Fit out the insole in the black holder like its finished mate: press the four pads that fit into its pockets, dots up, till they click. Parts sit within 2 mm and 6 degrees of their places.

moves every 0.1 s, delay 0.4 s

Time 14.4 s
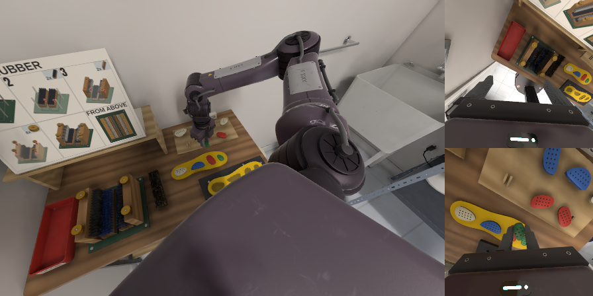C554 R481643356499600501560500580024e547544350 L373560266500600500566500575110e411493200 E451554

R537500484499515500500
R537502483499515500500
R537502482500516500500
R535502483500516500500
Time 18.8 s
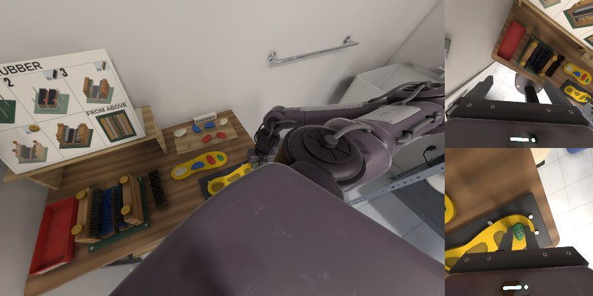C554 R539657333500600500600500504024e600552310 L372560266500600500566500575110e410494200 E451554

R500499499501500500506
hold
hold
hold
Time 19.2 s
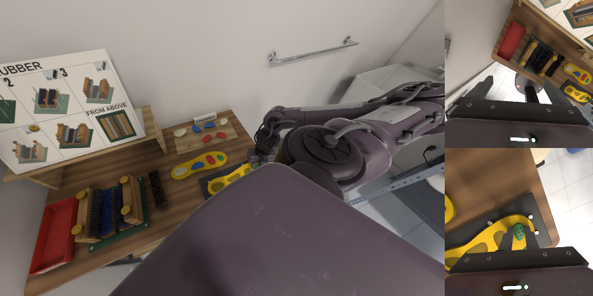C554 R539657333500600500600500504024e600552310 L372560266500600500566500575110e410494200 E451554

hold
R501498498
R501496498
R500494497
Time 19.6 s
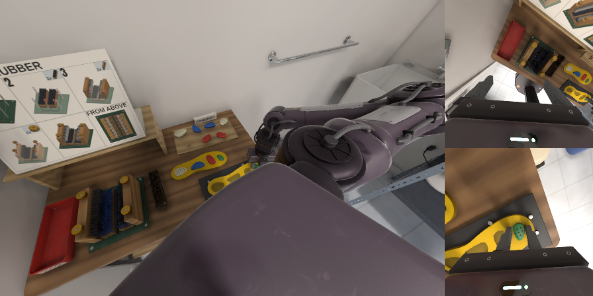C554 R539657333500600500600500504030e600552310 L372560266500600500566500575110e410494200 E451554

R499493496
R500495497
R500497498
hold
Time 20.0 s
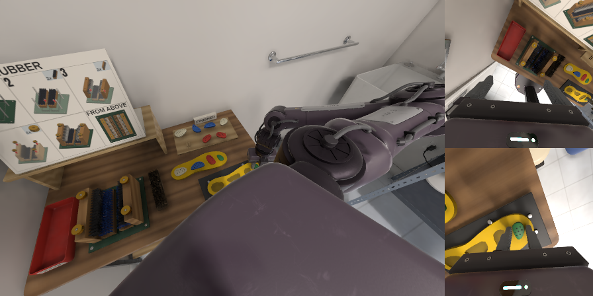C554 R539656333500600500600500504030e601552309 L372560266500600500566500575110e410494200 E451554

hold
R500500499500500500495
hold
R501499499500500500495
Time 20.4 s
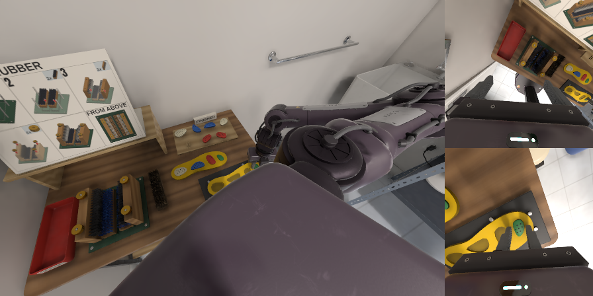C554 R539655332500600500600500504030e601551308 L372560266500600500566500575110e410494201 E451554

Re500503500
R500499499500500500495 Le501500503
Re500501502
hold
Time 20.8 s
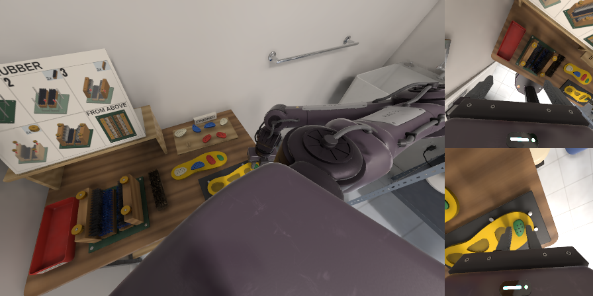C554 R539655332500600500600500504028e601552308 L372561266500600500566500575110e410494200 E451554

hold
R500499498500500500495
hold
R500499499500500500495
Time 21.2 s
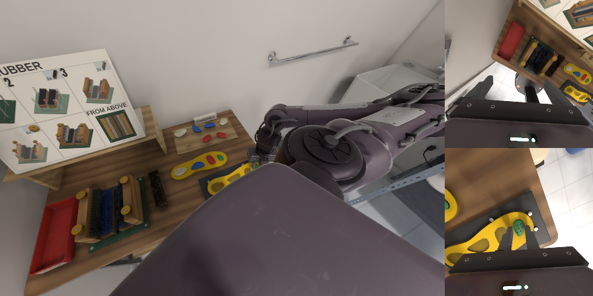C554 R539655332500600500600500504025e601552308 L372561266500600500566500575110e411493200 E451554

hold
R501500499500500500497
hold
R500499499501500500497
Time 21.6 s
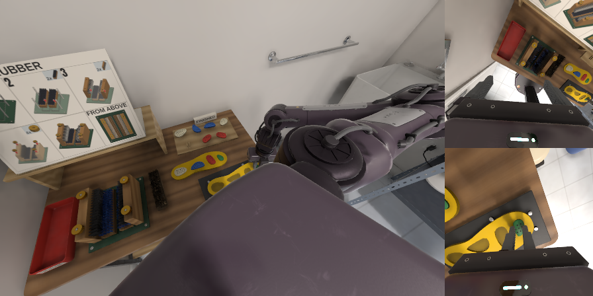C554 R539655332500600500600500504010e601552308 L372561266500600500566500575110e410493200 E451554

hold
R500499499500500500500
hold
hold
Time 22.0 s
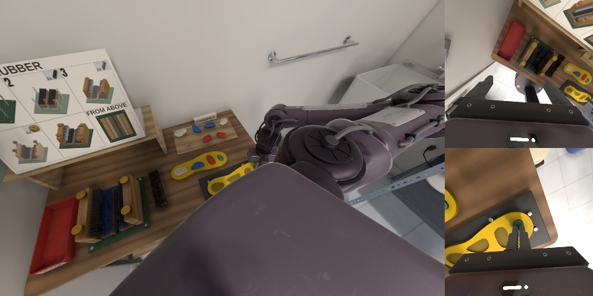C554 R539655332500600500600500504000e601552308 L372561266500600500566500575110e410493200 E451554

R500500498
R501501498
R501502499
R501503500
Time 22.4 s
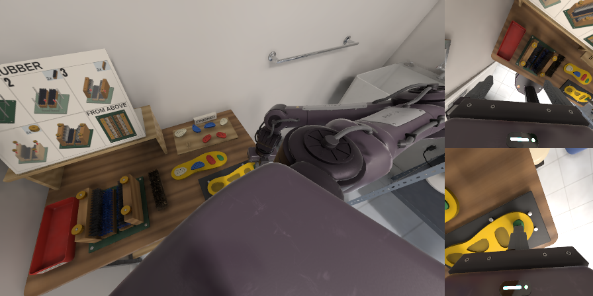C554 R539655332500600500600500504000e601552308 L372561266500600500566500575110e411493200 E451554

R501503500
R500502499
R500503499
R499504499
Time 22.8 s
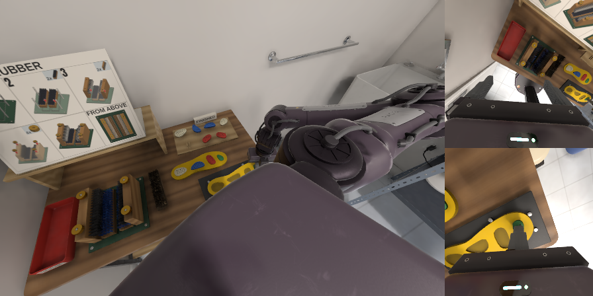C554 R539656333500600500600500504000e601552308 L372561266500600500566500575110e411493201 E451554

R499505499
R499506499
hold
hold
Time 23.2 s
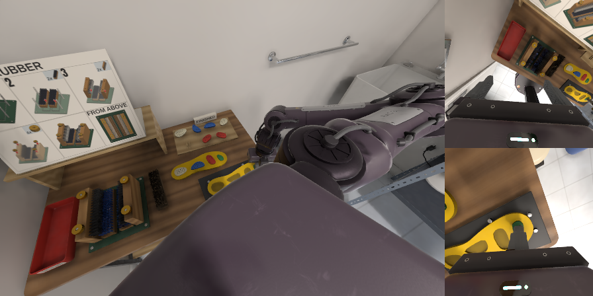C554 R540656333500600500600500504000e601552309 L372561266500600500566500575110e410493201 E451554

R500508498
R500509498
R500510498
R499511498
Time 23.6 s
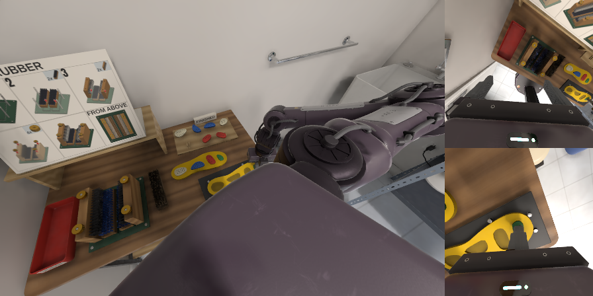C554 R539656333500600500600500504000e600552310 L372561266500600500566500575110e410494201 E451554

hold
hold
R499508498
R499504498
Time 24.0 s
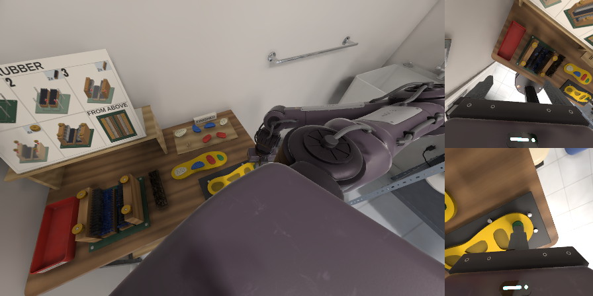C554 R540656334500600501600500504000e600552310 L372561266500600500566500575110e410494202 E451554

R500501498
R500498498500500500532
R500496498e502502499
R500496499
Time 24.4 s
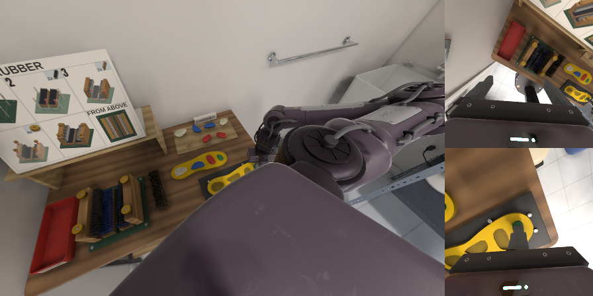C554 R539656333500600500600500504000e600552310 L372561266500600500566500575110e410494202 E451554

R500497499
hold
hold
hold
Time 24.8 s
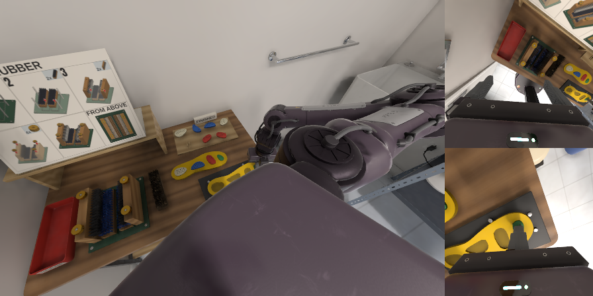C554 R540655332500600500600500504000e601552308 L372560266500600500566500575110e411493201 E451554

R500500500
hold
hold
hold
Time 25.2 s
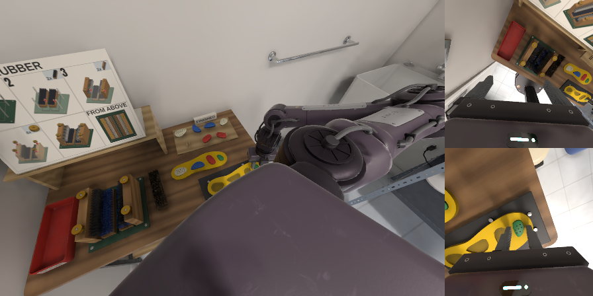C554 R539655333500600500600500504032e601552308 L372560266500600500566500575110e411493201 E451554

hold
R499501500
R498502501
R499503500
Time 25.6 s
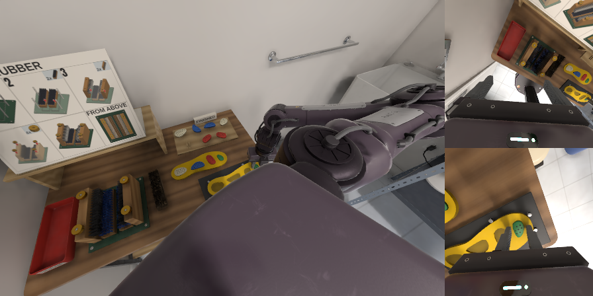C554 R539655333500600500600500504032e601552308 L372560266500600500566500575110e411493201 E451554

R500503499
R501502499
R501501498
hold
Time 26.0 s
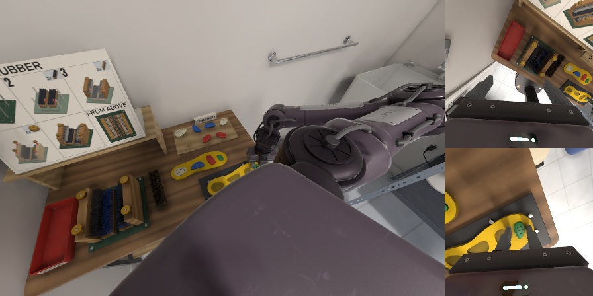C554 R539656333500600500600500504032e600552309 L372560266500600500566500575110e411493201 E451554

R500500499
R500500499500500500497
hold
hold
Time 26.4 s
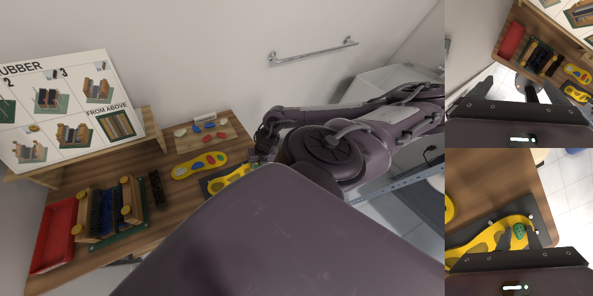C554 R539657333500600500600500504032e600552310 L372560266500600500566500575110e411493200 E451554

R500499499
R500499499500500500497
hold
R500499499500500500497
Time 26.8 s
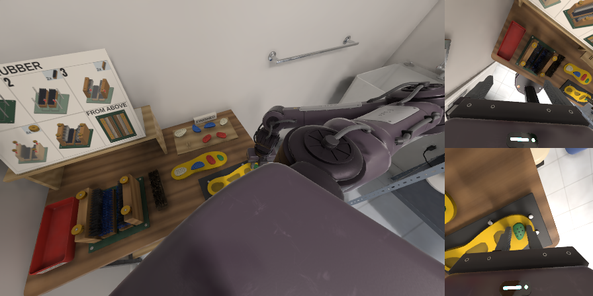C554 R539657333500600500600500504032e600552310 L372560266500600500566500575110e411493200 E451554

hold
hold
hold
hold
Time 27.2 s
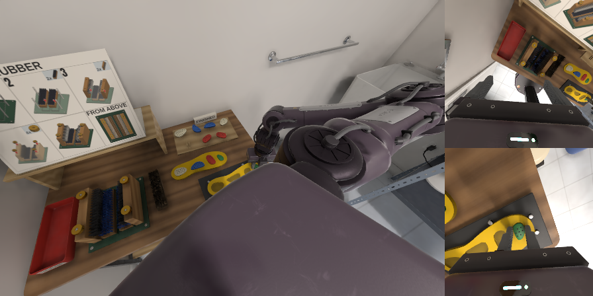C554 R539657333500600500600500504025e600552310 L372560266500600500566500575110e411493200 E451554

hold
R501499498
hold
hold
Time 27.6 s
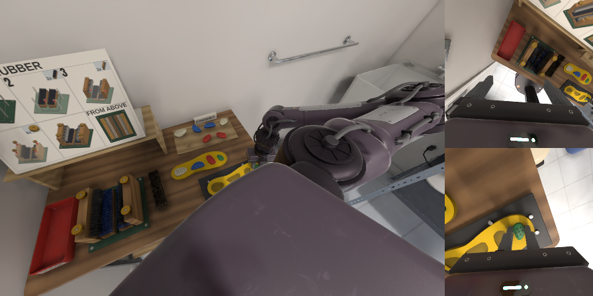C554 R539657333500600500600500504025e600552310 L372560266500600500566500575110e411493200 E451554

hold
hold
hold
R500498499
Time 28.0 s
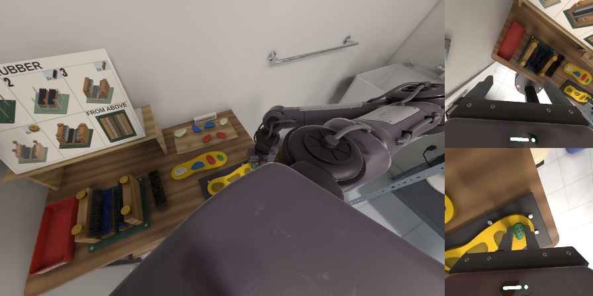C554 R539657333500600500600500504025e600552310 L372560266500600500566500575110e411493200 E451554

R501497499
hold
hold
hold
